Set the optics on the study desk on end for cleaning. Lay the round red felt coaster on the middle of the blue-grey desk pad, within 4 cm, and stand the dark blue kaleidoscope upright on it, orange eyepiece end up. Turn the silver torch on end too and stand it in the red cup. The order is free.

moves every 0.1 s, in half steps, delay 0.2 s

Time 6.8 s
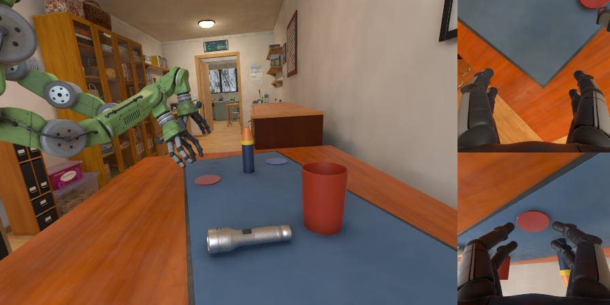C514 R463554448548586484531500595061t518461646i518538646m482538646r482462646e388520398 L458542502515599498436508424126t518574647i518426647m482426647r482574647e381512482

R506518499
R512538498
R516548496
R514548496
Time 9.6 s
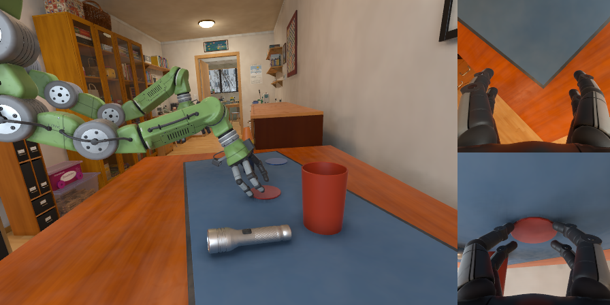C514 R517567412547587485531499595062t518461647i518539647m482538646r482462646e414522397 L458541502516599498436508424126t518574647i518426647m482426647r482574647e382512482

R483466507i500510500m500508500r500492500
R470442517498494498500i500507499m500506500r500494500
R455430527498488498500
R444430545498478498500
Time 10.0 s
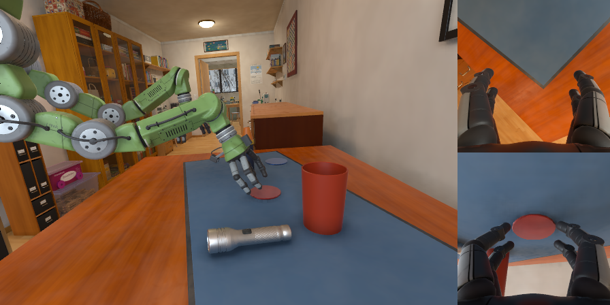C514 R514561414548586485530500595078t518454647i518547647m482546646r482454646e412521397 L458542502515599498436508424126t518574647i518426647m482426647r482574647e382512482

R436436562500468498500i500499500
R438444574500464500500
R448450583500462500500e479482509 Le500500502
R459456589500462500500e492482515
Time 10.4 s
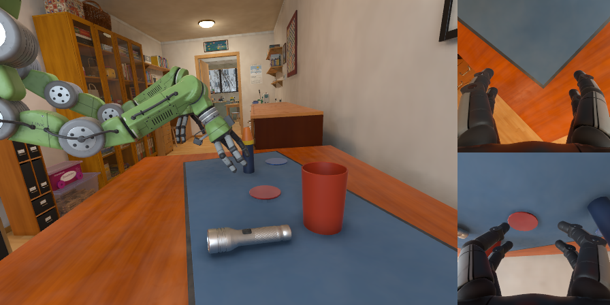C514 R502548426552585495510500600078t518453647i518547646m482547647r482453647e404519398 L458541502515599498436508424126t518574647i518426647m482426647r482574647e382512482

R467462592500462500500e503484520
R479468588500466498500e511486523
R485478579500470498500e516488524
R491484562502478500500e515490520
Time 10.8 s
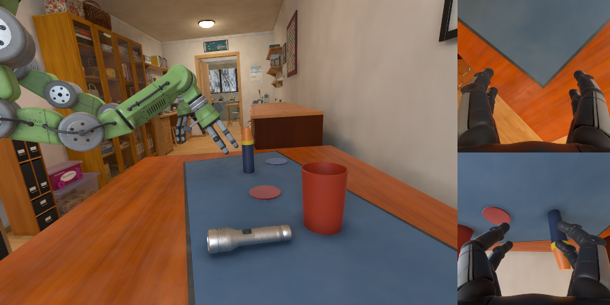C514 R496540446552585508483501598078t518453647i518547647m482547647r482453647e403516401 L458541502515599498436508424126t518574647i518426647m482426647r482574647e382512482

R495488545502484500500e515492516
R496492525502490500500e509496509
Re505498503
hold
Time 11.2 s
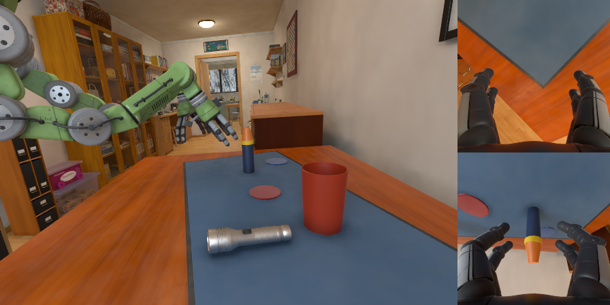C514 R495538456550585515470501596078t518453647i518547647m482547647r482453647e405514405 L458542502515599498436508424126t518574647i518426647m482426647r482574647e381512482

hold
R515510506t500503500i500497500m500497500r500503500
R532522511t500505500i500495500m500495500r500505500
R549532517i500495500
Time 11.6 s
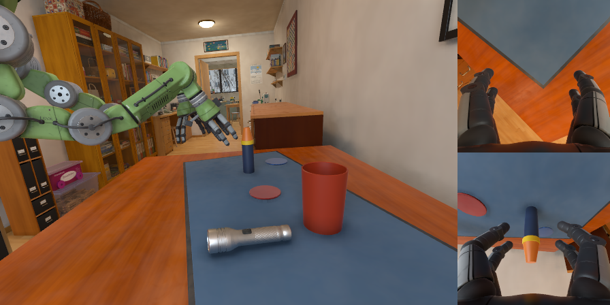C514 R497539457550585515470500595075t518454647i518546647m482546647r482454647e406514405 L458541502516599498436508424126t518574647i518426647m482426647r482574647e381512482

R556536520t500505500i500495500m500495500r500505500
R553532518t500507499i500490499m500490499r500510499
R544528514t500502500i500498500m500498500r500502500
R534520511
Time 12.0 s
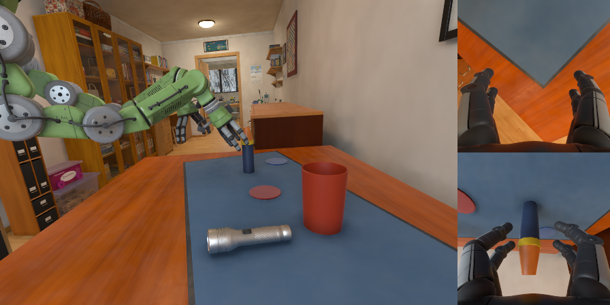C514 R508546460550585515470501595064t518460646i518540646m482540647r482460647e414514409 L458542502515599498436508424126t518574647i518426647m482426647r482574647e381512482

R523514507
R511506504
hold
hold
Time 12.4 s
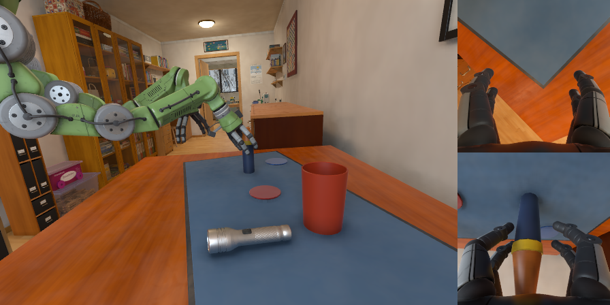C514 R514550462550585515470500595063t518460646i518539647m482540647r482460647e419513411 L458542502516599498436508424126t518574647i518426647m482426647r482574647e381512482

hold
hold
hold
R497500490
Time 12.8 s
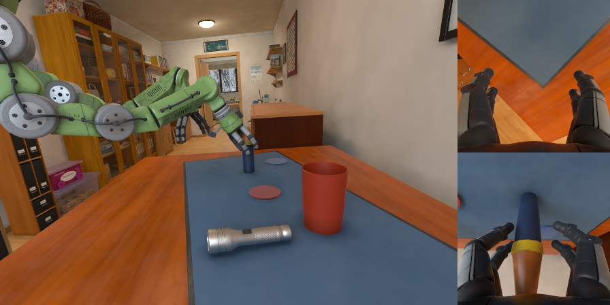C514 R514549462551585516470500595063t518460647i518540647m482540647r482460647e419513411 L458542502515599498436508424126t518574647i518426647m482426647r482574647e381512482

R493500483502498500500
hold
R495498497500500500500
hold
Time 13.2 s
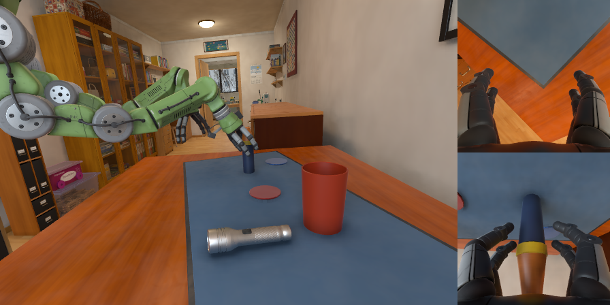C514 R513550460550585517469499595063t518460647i518540647m482540647r482460647e417514410 L458542502515599498436508424126t518574647i518426647m482426647r482574647e381512482

hold
Rt500503500i500497500m500497500r500503500
Rt500505500i500495500m500495500r500505500
R498496498
